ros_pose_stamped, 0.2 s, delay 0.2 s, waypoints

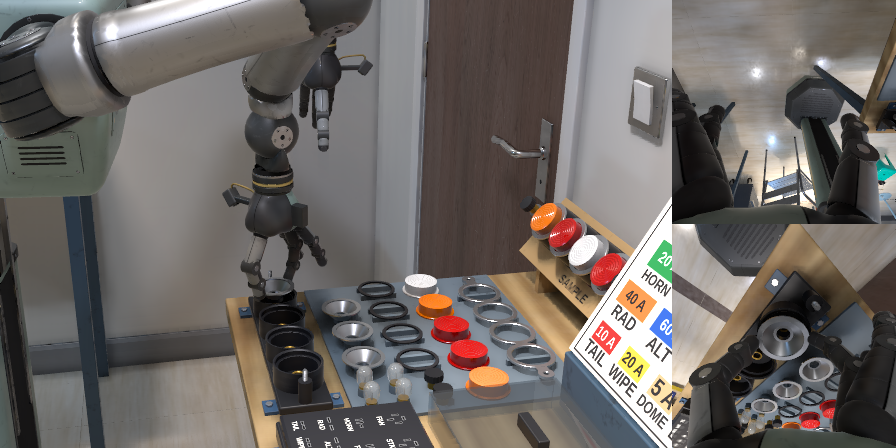R 347 -42 64, 0 0 -100, 63 77 0, 54, tips 0 -38 145, 23 94 136, 0 34 147, -23 94 136. L 447 319 194, 0 0 -100, 0 -100 0, 126, tips 0 76 145, 23 -100 131, 0 -74 147, -23 -100 131. Base. Camera 305 -1280 646, 10 92 -37, 99 -11 1
right_pose: {position: {x: 0.3471, y: -0.0421, z: 0.0640}, orientation: {x: -0.336, y: -0.942, z: 0.000, w: 0.001}}
right_gripper: {position: 0.0541}
right_thumb: {thumb_x: 0.0000, thumb_y: -0.0378, thumb_z: 0.1452}
right_index: {index_x: 0.0230, index_y: 0.0938, index_z: 0.1360}
right_middle: {middle_x: 0.0000, middle_y: 0.0340, middle_z: 0.1465}
right_ring: {ring_x: -0.0230, ring_y: 0.0938, ring_z: 0.1360}
left_pose: {position: {x: 0.4473, y: 0.3192, z: 0.1935}, orientation: {x: 1.000, y: 0.000, z: -0.001, w: 0.001}}
left_gripper: {position: 0.1261}
left_thumb: {thumb_x: 0.0000, thumb_y: 0.0755, thumb_z: 0.1450}
left_index: {index_x: 0.0230, index_y: -0.1002, index_z: 0.1314}
left_middle: {middle_x: 0.0000, middle_y: -0.0741, middle_z: 0.1465}
left_ring: {ring_x: -0.0230, ring_y: -0.1002, ring_z: 0.1314}
base: {forward: 0.0000, left: 0.0000, turn_left: 0.000}

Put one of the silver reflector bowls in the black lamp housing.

right_pose: {position: {x: 0.3470, y: -0.0421, z: 0.0604}, orientation: {x: -0.336, y: -0.942, z: -0.002, w: 0.001}}
right_gripper: {position: 0.0397}
right_thumb: {thumb_x: 0.0000, thumb_y: -0.0344, thumb_z: 0.1450}
right_index: {index_x: 0.0230, index_y: 0.0935, index_z: 0.1362}
right_middle: {middle_x: 0.0000, middle_y: 0.0290, middle_z: 0.1460}
right_ring: {ring_x: -0.0230, ring_y: 0.0935, ring_z: 0.1362}
left_pose: {position: {x: 0.4466, y: 0.3183, z: 0.1939}, orientation: {x: 1.000, y: 0.000, z: -0.001, w: 0.000}}
left_thumb: {thumb_x: 0.0000, thumb_y: 0.0757, thumb_z: 0.1449}
left_index: {index_x: 0.0230, index_y: -0.1034, index_z: 0.1282}
left_ring: {ring_x: -0.0230, ring_y: -0.1034, ring_z: 0.1282}
base: {forward: -0.0008, left: 0.0006, turn_left: 0.000}
